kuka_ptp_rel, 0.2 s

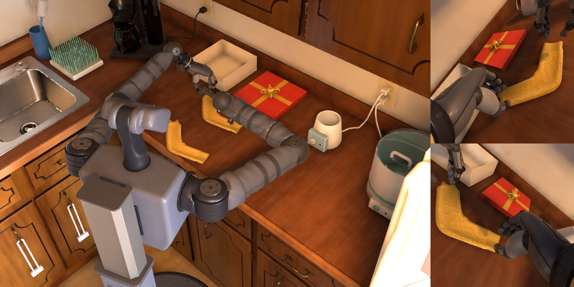R joints 88 33 -83 108 -130 90 -91, 590 -108 56, 7 10 -99, 97 -25 5, 25, tips 15 27 125, 21 67 125, 4 67 125, -12 68 122, -27 70 109. L joints 77 16 -49 48 83 -77 -32, 711 73 54, -8 -9 -99, -53 84 -4, 25, tips 15 -27 124, 21 -67 125, 4 -67 126, -12 -68 122, -27 -69 109. Torso joints 631. Camera -739 -687 1381, 63 32 -71, 40 -91 -5

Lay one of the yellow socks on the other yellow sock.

R: PTP_REL {A1 -0.53, A2 -1.21, A3 -0.69, A4 -1.33, A5 -1.28, A6 -0.02, A7 0.84}
R: GRIP(24.9)
L: PTP_REL {A1 1.95, A2 -3.91, A3 0.52, A4 -8.90, A5 1.38, A6 -0.77, A7 -7.31}
L: GRIP(25.4)
